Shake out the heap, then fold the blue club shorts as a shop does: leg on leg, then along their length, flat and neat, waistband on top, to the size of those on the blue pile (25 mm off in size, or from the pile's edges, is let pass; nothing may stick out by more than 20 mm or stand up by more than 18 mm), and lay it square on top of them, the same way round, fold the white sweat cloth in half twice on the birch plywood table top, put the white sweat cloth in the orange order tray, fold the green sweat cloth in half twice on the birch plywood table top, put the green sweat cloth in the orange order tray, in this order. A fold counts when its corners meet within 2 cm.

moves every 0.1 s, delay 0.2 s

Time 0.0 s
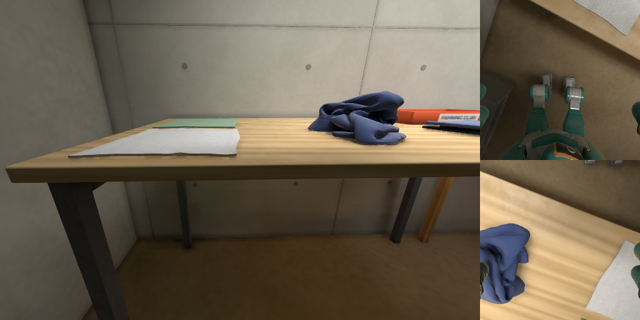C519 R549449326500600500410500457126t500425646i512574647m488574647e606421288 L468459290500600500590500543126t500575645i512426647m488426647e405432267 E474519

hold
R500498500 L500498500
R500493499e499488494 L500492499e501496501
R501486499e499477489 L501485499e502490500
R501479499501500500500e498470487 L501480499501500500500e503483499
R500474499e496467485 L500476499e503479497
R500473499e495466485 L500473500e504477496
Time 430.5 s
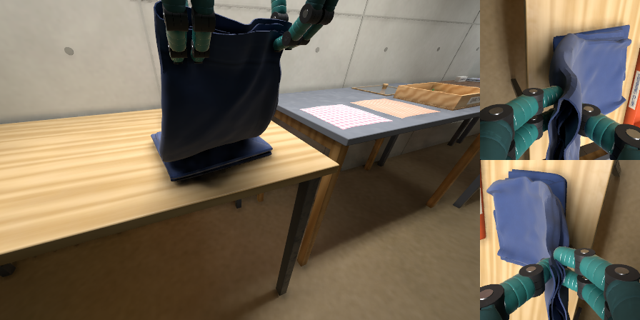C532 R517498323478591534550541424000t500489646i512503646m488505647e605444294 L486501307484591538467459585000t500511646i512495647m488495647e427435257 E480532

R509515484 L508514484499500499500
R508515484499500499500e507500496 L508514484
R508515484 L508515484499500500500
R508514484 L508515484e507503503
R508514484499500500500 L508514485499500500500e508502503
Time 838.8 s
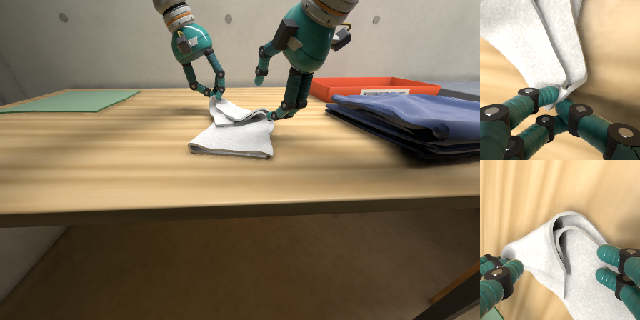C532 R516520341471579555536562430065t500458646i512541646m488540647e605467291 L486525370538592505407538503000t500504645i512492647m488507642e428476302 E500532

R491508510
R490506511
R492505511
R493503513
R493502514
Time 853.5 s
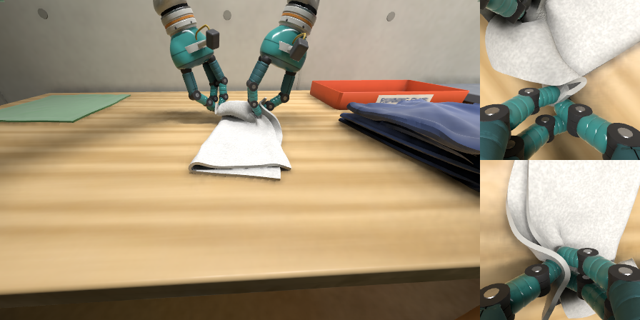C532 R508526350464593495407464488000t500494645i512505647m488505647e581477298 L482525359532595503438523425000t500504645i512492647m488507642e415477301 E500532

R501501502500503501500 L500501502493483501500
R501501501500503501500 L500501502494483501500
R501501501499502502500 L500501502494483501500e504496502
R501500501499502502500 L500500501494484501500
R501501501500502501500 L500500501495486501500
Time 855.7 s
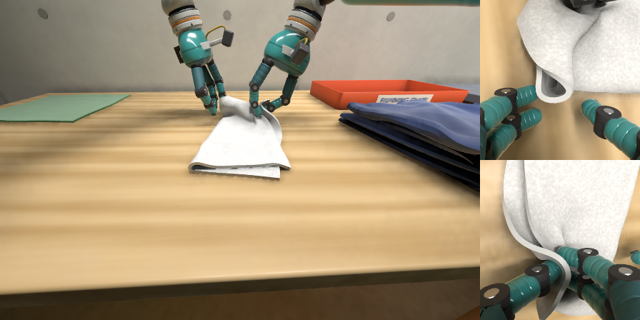C532 R509526351460592497409460495000t500494645i512505647m488505647e583479298 L483526361528596499485504401036t500527646i512474647m488475647e420475303 E500532

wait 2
L495496500500499500500
L489492500500500501500
L485489500501503501500
L485487499502507502500
L486486496503512503500
L487487492503515503500
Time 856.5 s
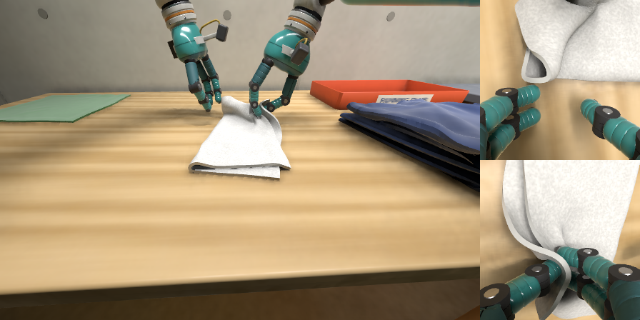C532 R509526351460591497409460495000t500494645i512505647m488505647e583479298 L478522361527596500482505402035t500527646i512474647m488475647e416473302 E500532

L488488488503517504500
L490489486504517504500
L493490485504517504500
L496492484503517504500
L498493485503517504500
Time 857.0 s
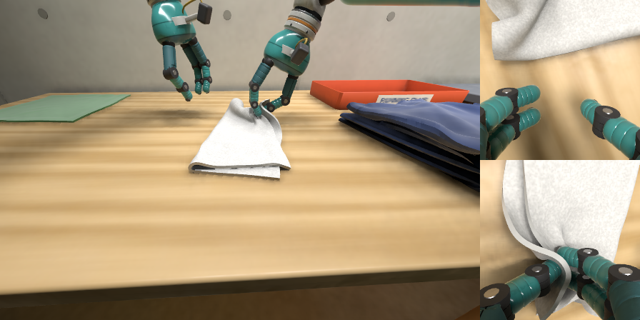C532 R509526351460591497409460495000t500494645i512505647m488505647e583479298 L471516355520598500454510412035t500527646i512474647m488475647e409469301 E500532

L500494485502517504500e495492499
L501494485502517504500
L501494484502517504500
L501495483502517504500
L501495482502517504500
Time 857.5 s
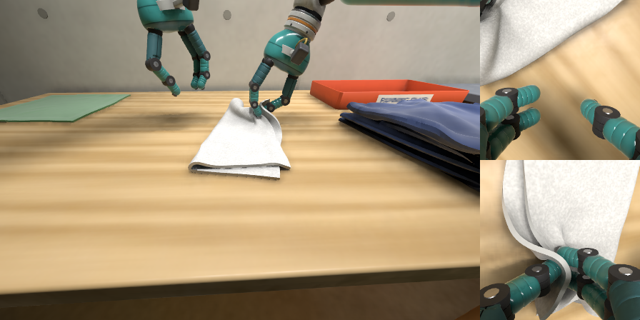C532 R509526351460591497409460495000t500494645i512505647m488505647e583479298 L471512346512599500425509434035t500527646i512474647m488475647e406466300 E500532

L501495481502517504500
L502496480502517504500
L503497480503517504500
L504497479503516504500
L503498480502515504500
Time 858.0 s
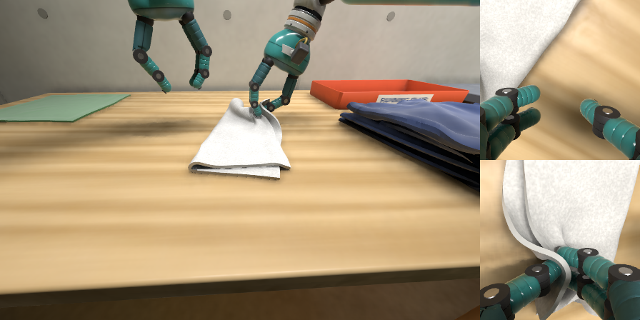C532 R509526351460591497409460495000t500494645i512505647m488505647e583479298 L471509336505600502409506459035t500527646i512474647m488475647e404464299 E500532

L503499482501513503500
L503500487501510502500
L502500491501507502500
L501500495
hold
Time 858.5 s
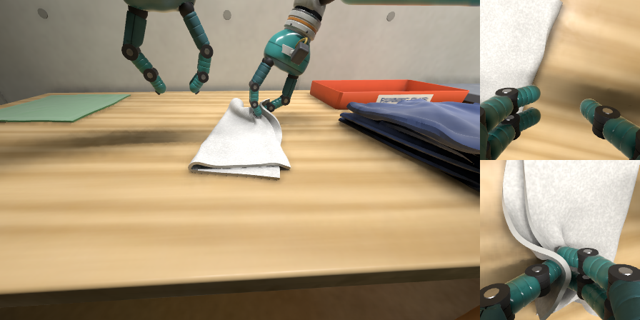C532 R509526351460591497409460495000t500494645i512505647m488505647e583479298 L473509327501600506402502482035t500527646i512474647m488475647e403464299 E500532

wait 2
Rt500526483i500479488m500479487
Rt500509493i500495495m500495494
Rt500487499i500513499m500514499
Rt500479501i500519500m500520500
Rt500478502i500520501m500520501
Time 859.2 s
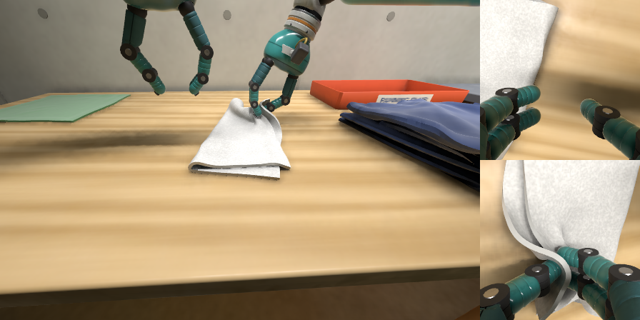C532 R509526351460591497409460495000t500494644i512507646m488507646e583479298 L473509326500600506401501483035t500527646i512474647m488475647e403464299 E500532

Rt500487501i500512501m500512501
Rt500496500i500504500m500504500
Rt500501500
Rt500501500m500499500
Rt500504499i500497499m500496499
Rt500507498i500494499m500494499
hold
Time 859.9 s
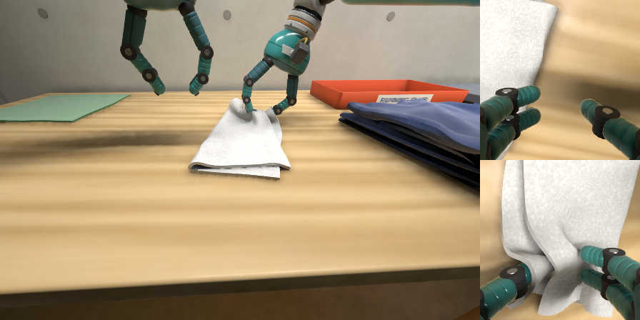C532 R509526351460591497409460495033t500475645i512525646m488524646e583479298 L473509326500600506401501483035t500527646i512474647m488475647e403464299 E500532

Rt500503500i500497500
hold
hold
R507500501500500501500t500499501i500500501
R515499501m500500501
R523495502500500498500
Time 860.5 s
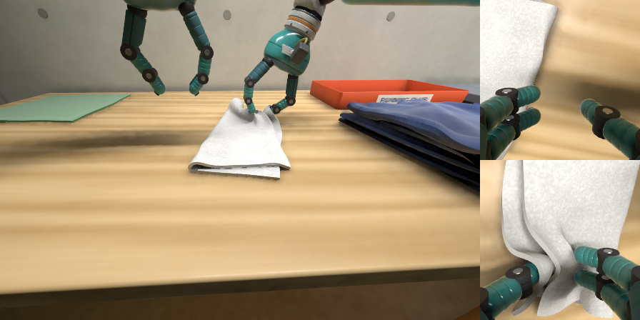C532 R509526351460591497409459495025t500479644i512521646m488520646e583479297 L473509326500600506401501483035t500527646i512474647m488475647e403464299 E500532

R526489503501500496500t500495501i500504501m500505501
R519484504501496494500i500505500
R493504499499500501500t500496500i500504500
hold
hold
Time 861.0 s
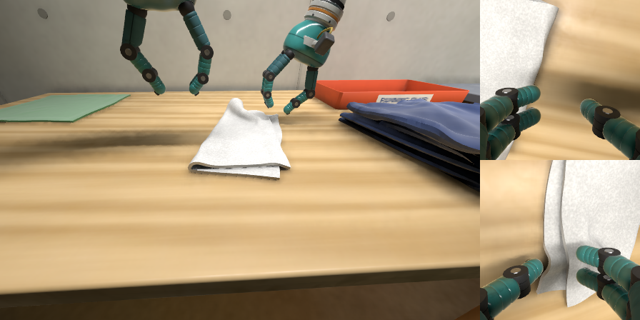C532 R519522353464593498407464492033t500474646i512524647m488524647e587476296 L473509326500600506401501483035t500527646i512474647m488475647e403464299 E500532

hold
hold
R505493501501499497500
R509485503501497494500
R508481504502494493500
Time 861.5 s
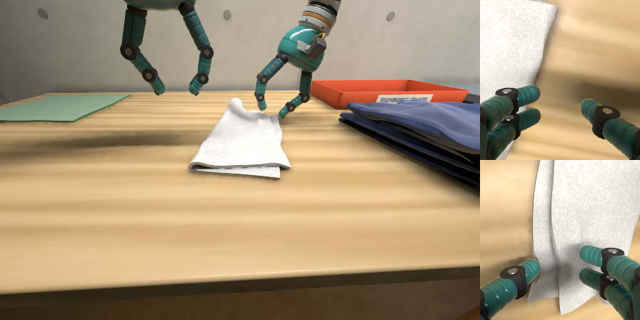C532 R516525352461592497408461495035t500473645i512525647m488525647e587476296 L473509326500600506401501483035t500527646i512474647m488475647e403464299 E500532

R504482504502491492500
R500483506502487493500
R497484507503483494500
R495486507503482494500
R495487508503482493500
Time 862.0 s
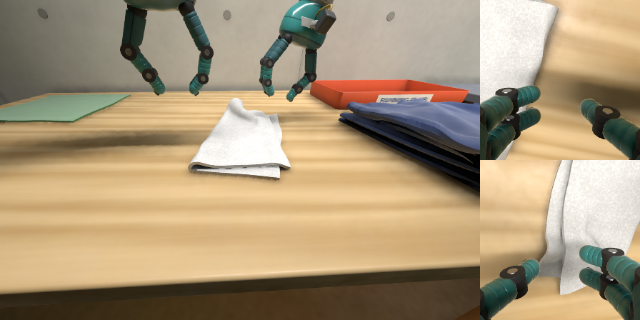C532 R519515355474596496406474477035t500473645i512525647m488525647e580468300 L473509326500600506401501483035t500527646i512474647m488475647e403464299 E500532

R494489508503483494500
R493491508503483494500
R493493508503482494500
R493494507503482494500
R494495507503482495500
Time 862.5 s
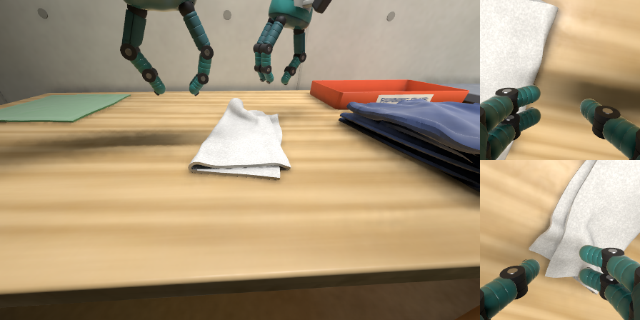C532 R516509359487599494417486446035t500473645i512525647m488525647e568461304 L473509326500600506401501483035t500527646i512474647m488475647e403464299 E500532

R495496507503482496500
R495498507503482497500
R495499506503482498500
R494499506503482499500
R495499506503482499500
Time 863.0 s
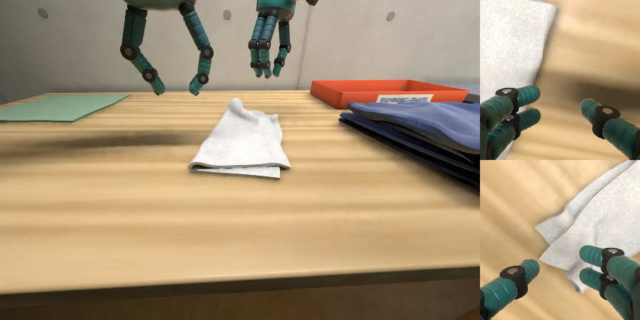C532 R514507363496600497440495420035t500473645i512525647m488525647e559458305 L473509326500600506401501483035t500527646i512474647m488475647e403464299 E500532

R495498506503481499500
R495499506503481499500
R495499506503482499500
R495500506503482499500
R494499505503483499500
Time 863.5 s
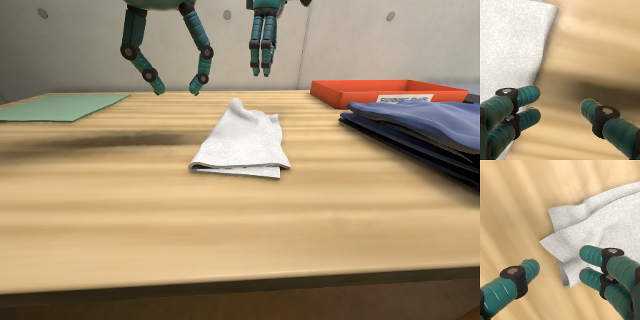C532 R511507366499600501471500404035t500473645i512525647m488525647e555456305 L473509326500600506401501483035t500527646i512474647m488475647e403464299 E500532

R495499504502486499500
R497500503502490499500
R498501502502493499500
R499500501501496500500
hold
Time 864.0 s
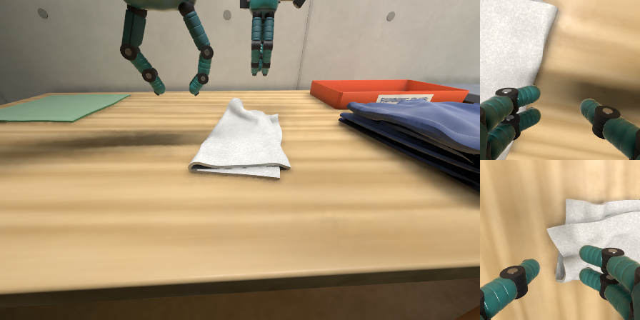C532 R509506368500600505498505400035t500473645i512525647m488525647e552456305 L473509326500600506401501483035t500527646i512474647m488475647e403464299 E500532

R500500500
hold
R500501500 L502500499
R499503501499498500500 L509501496500501500500
R498507501499497500500 L518501492499503500500
R497512501499495499500 L529503488499504500500
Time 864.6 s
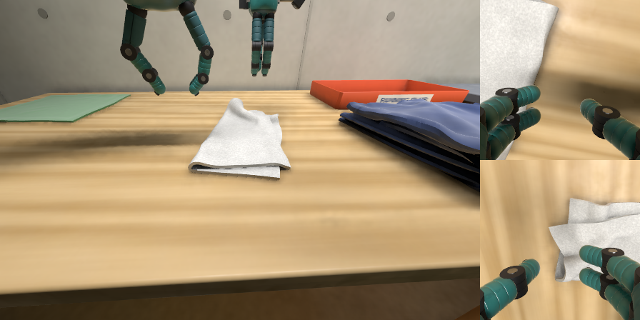C532 R508507369499600505499505400035t500473645i512525647m488525647e552456305 L473509326500600506401501484035t500527646i512474647m488475647e404464299 E500532

R497515501498493499500 L537505485498505500500
R497516501498493500500 L539507484498505500500
R497517501498493500500 L538509484498505500500
R498517501498494501500 L537511485498505501500
R498517501498496503500 L535514486499505501500
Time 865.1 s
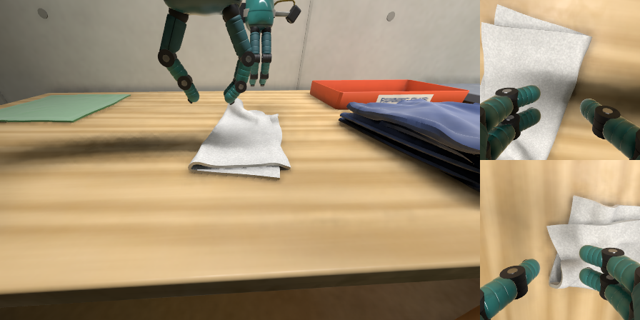C532 R507515369500600501512501401035t500473645i512525647m488525647e546459305 L493512318500600503400500493035t500527646i512474647m488475647e420467304 E500532

R499517501498497504500 L534519487499505501500
R499516501498496504500 L532523489499504502500
R499513501498497503500 L525521491499503502500
R499510500499498502500 L517517494
R499505500 L509509497
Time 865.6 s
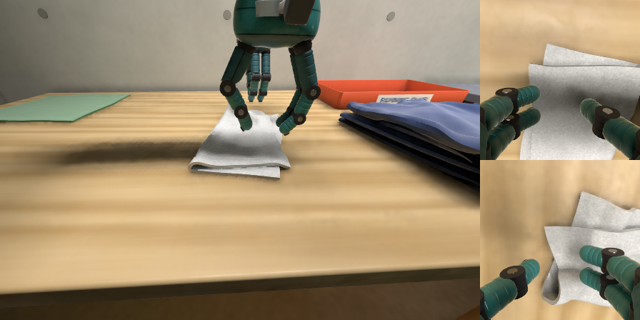C532 R506523369494600497519498402035t500473645i512525647m488525647e542464304 L510522311496600500400496501035t500527646i512474647m488475647e438472305 E500532

R500501501500500501500 L503503499
hold
hold
R499504499 L500504500500500501500
R500509499 L501509501
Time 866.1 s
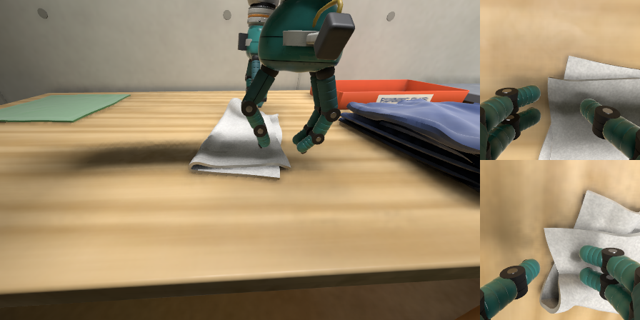C532 R506525370492600497519498402035t500473645i512525647m488525647e542464304 L512524310497600500400497501035t500527646i512474647m488475647e440473305 E500532

R501511499 L501511501500501501500
R500509499500499500500 L501510501
R500506499 L501506500
hold
hold
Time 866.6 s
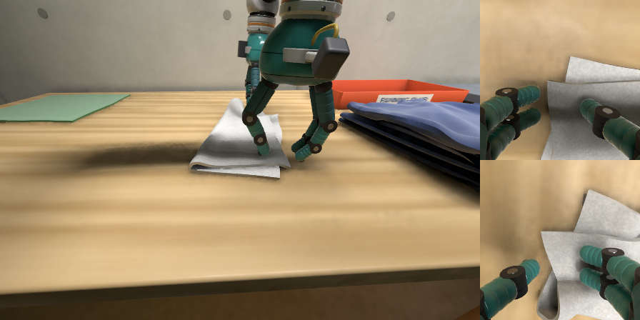C532 R505529369492600497520498402035t500473645i512525647m488525647e543467304 L513529311495600500400495502035t500527646i512474647m488475647e441475305 E500532

hold
R500501501 L500501500
R500503501 L501503500
R499504501 L501504500
R500505501 L501504500
R500505501500501500500 L501505500499499500500
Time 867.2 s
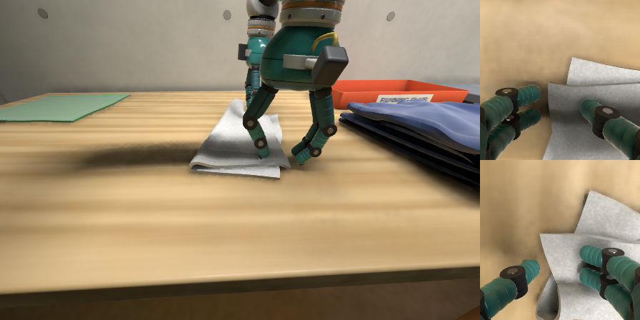C532 R506530369492600497520498402035t500473645i512525647m488525647e541467303 L513530310495600500400495502035t500527646i512474647m488475647e441476304 E500532

R500500500500500500500 L500500500500500500500
Lt500499500
L500500501500500500500
Lt500499500
L500500500
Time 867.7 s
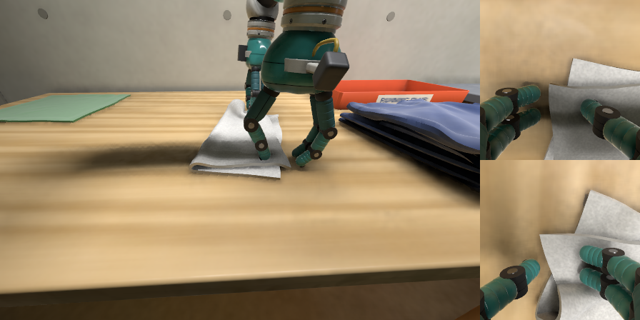C532 R506530369492600496520498402035t500473645i512525646m488525647e541467304 L513530311495600500400495502035t500527645i512474647m488475647e442476305 E500532

hold
Rt500502500i500499501m500498500 Lt500498500i500502500m500502500
Rt500505500i500496500m500495500 Lt500495500i500505500m500505500
Ri500495500m500495500 Li500505500m500505500
Rt500505500i500495500m500494500 Lt500495500i500505500m500505500
Rt500505500i500495500m500494500 Lt500495500i500505500m500505500
Rt500505500i500495500m500494500 Lt500495500i500505500m500505500
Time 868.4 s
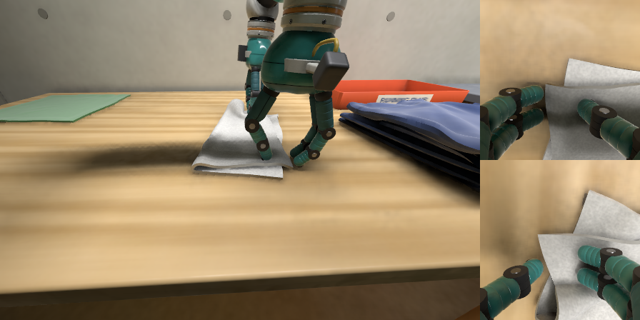C532 R506530369492600496520498402027t500477645i512522647m488522647e541467303 L513530311495600500400495502027t500523646i512479647m488479647e442476304 E500532

R500502501t500505500i500495500m500494500 L500501500t500495500i500505500m500505500
Rt500505500i500495500m500494499 L500502500t500495500i500505500m500505500
Rt500505500i500495500m500494499 Lt500495500i500505500m500505500
R500502500t500505500i500495500m500494499 Lt500494500i500505500m500506500
Rt500505500i500495500m500495500 L500502500t500494500i500506500m500506500
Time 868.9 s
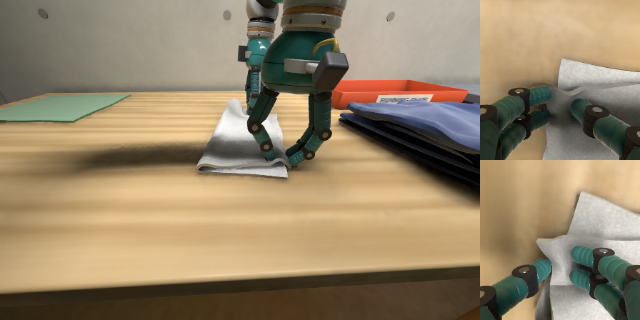C532 R506530369492600496520498402014t500485645i512517647m488514647e541467303 L513530311495600500400495502014t500517646i512486647m488486647e442476305 E500532

R500502501t500505500i500495500m500495500 Lt500494500i500506500m500506500
Rt500506500i500494500m500494500 Lt500499499i500506499m500507499
Rt500506500i500494500m500493500 Li500507499m500508499
Rt500506499i500499499m500493499 Li500507499m500508499
Rt500507499m500491499 Li500507499m500508499
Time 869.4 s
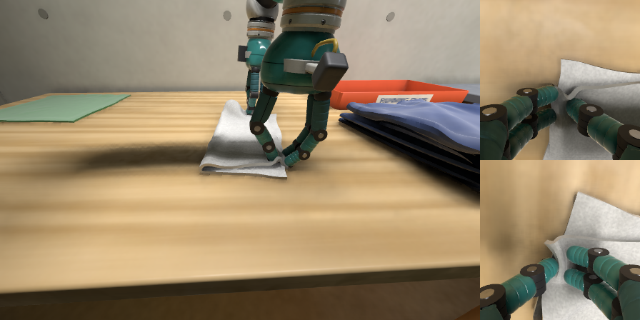C532 R506530369492600496520498402004t500491646i512513647m488510648e541467304 L513530311495600500400495502006t500515646i512491647m488491648e442476305 E500532

Rt500510495i500491496m500490495 Lt500496499i500504499m500505498
Rt500521488i500482493m500481490 Lt500483493i500512494m500513493
Rt500530479i500474488m500473484 Lt500472486i500521488m500521488
Rt500530479i500475488m500472485 Lt500469481i500524485m500525485
Rt500529480i500477489 Lt500471483
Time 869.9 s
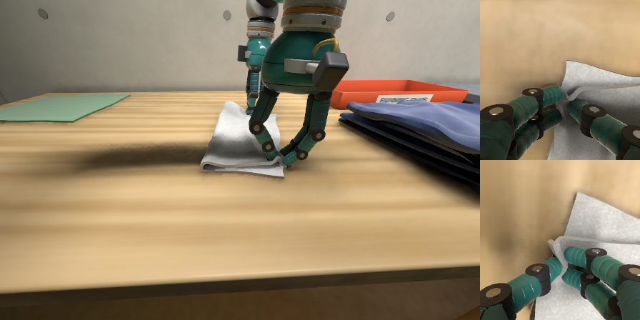C532 R505530369492600496520498402000t500495645i512509645m488508647e541467304 L513530311495600500400495502000t500512645i512497646m488497647e442476305 E500532

Li500522487
R500502501
Rm500474486
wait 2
R500498501500501500500 L500498500
R500494501501501500500 L499493500499499499500
R500489500502501500500 L498488500
R499485499502502499500 L497484500500500498500
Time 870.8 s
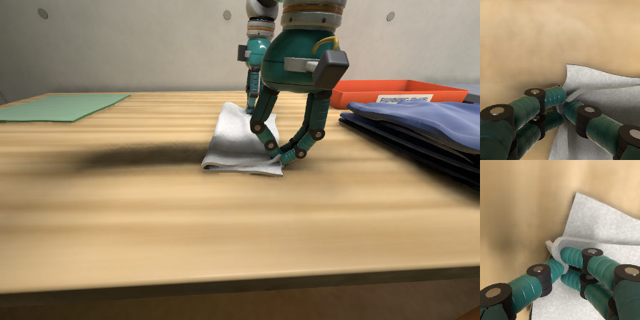C532 R505529369492600497519498402000t500495645i512508645m488507647e543467304 L513529311495600500400495501000t500511644i512497646m488498646e441476305 E500532

R497482499503503498500 L494482500501500498500
R496483499504504498500 L491484500501500498500
R496487499503504498500 L492488499501500498500
R497490500502503499500 L493492499
R498495500501502499500
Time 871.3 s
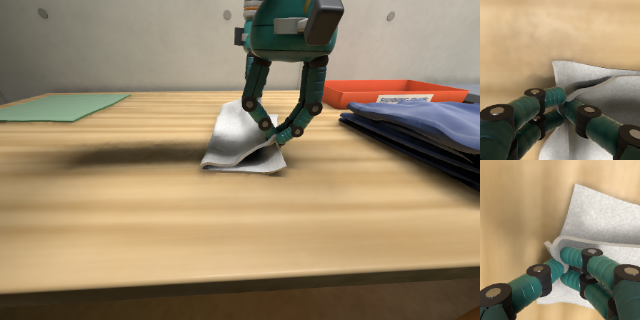C532 R504520369496600503513504401000t500495645i512508645m488507647e548463305 L509520311499600502400499501000t500511644i512497646m488498646e436472305 E500532

L499499500
L500500500
hold
R500500500 Lm500504496
Lm500491499
Lm500491499
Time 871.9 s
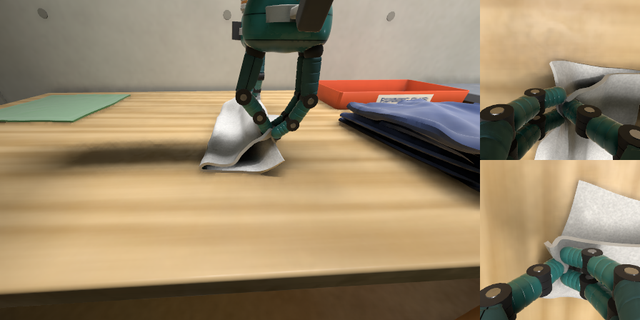C532 R504519369496600504512504401000t500495645i512508645m488507647e548462305 L509520311499600501400499501000t500510644i512497646m488497646e435472305 E500532

Lm500489500
Lm500487501
hold
Lm500493500
hold
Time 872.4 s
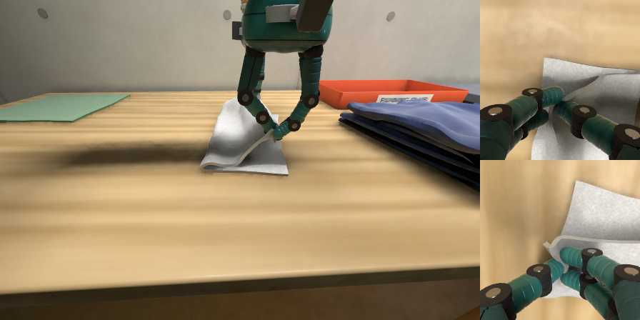C532 R504519369496600504512504401000t500495645i512508645m488507647e548462305 L509520310499600501400499501002t500506643i512495646m488479647e435472305 E500532

hold
hold
Lt500500501i500504496m500514499
Lm500516497
Lm500516497
Lm500514496
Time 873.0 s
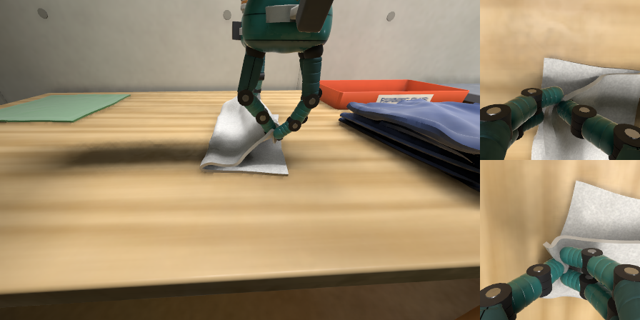C532 R504520369496600504512504401000t500495645i512508645m488507647e548462305 L509520310499600501400499501000t500506644i512493646m488485646e435472305 E500532

hold
Li500506496
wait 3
Lt500501500i500500502m500495502
hold
Li500501502
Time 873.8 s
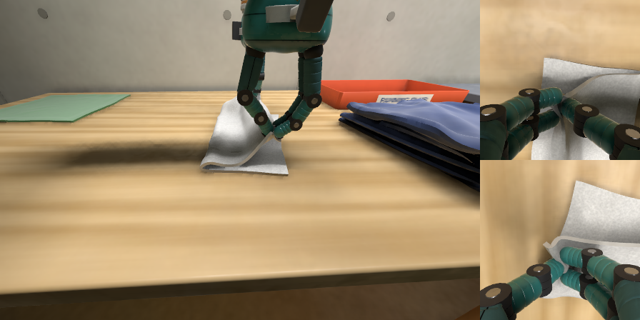C532 R504520369496600504512504401000t500495645i512508645m488507647e548462305 L509520311499600501400499501000t500509645i512494645m488492645e435472305 E500532

Li500503501
Li500504500
Li500505500
Lt500494498i500505498m500504499
Lt500482492i500513493m500513495
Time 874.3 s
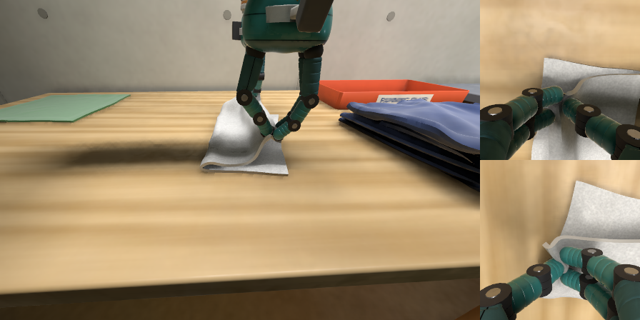C532 R504520369496600504512504401000t500495645i512508645m488507647e548462305 L509520310499600501400499501002t500511646i512496647m488488646e435472305 E500532

Lt500472484i500521487m500521490
Lt500471481i500524485m500521489
hold
Lt500473482i500523487
R499499500 L499499500500500499500
R497495500501501500500 L496495500
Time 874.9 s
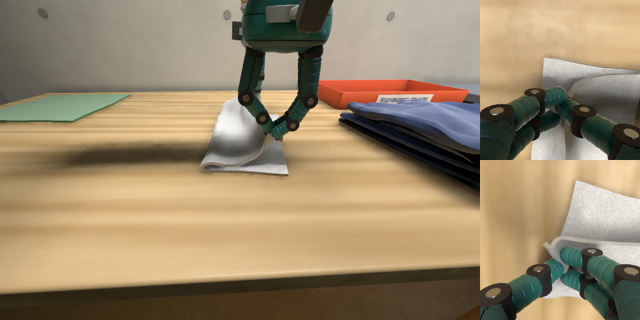C532 R504520369496600504512504401000t500495645i512508645m488507647e548462305 L509520311499600501400499501000t500506644i512497646m488494645e435472305 E500532

R494489500 L493490500
R491483500501502499500 L489484500499500499500
R488479499502503498500 L486480500e484481501
R488475498502503498500 L485477500499500499500e483474501
R489473498502503498500 L486474499499500499500e485478500
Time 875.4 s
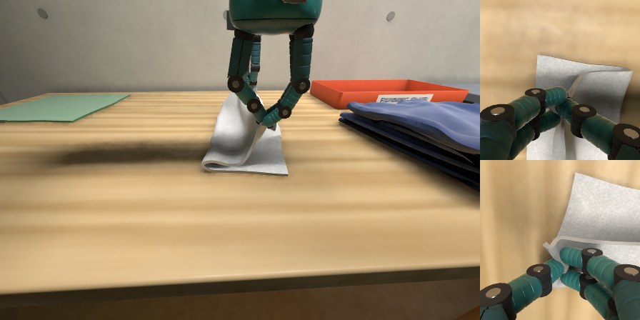C532 R500513369498600506509506401000t500495645i512508645m488507647e545458304 L504513311501600501400501501000t500506644i512498646m488494645e430467306 E500532

R491473498502502499500 L487474498499500498500e485484498
R492472498502501500500 L487473498e486483498
R492471498502500500500 L487472498e486475497
R493473497502500500500 L489473498499500499500e488475497
R495470498503500500500 L492471498e491479497
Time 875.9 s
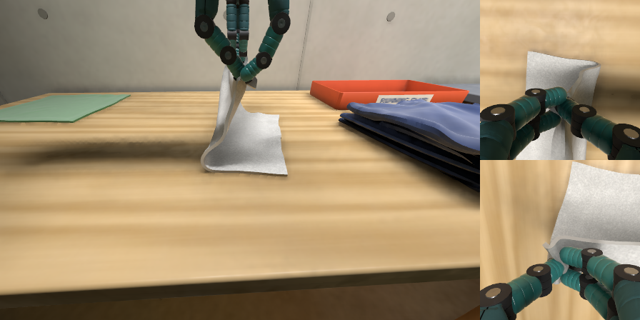C532 R495496367500600510506510401000t500495645i512508645m488507647e541450303 L496497310504600500400504501000t500506644i512498646m488494645e422456305 E500532

R498472497502500500500 L494472497500500499500e494484497
R499470496502500500500 L497470498e495478496
R501472495503500500500 L499471497500500499500e497473495
R503474495503500500500 L501471496e500477496
R504471495503500501500 L502470495500500499500e502479496
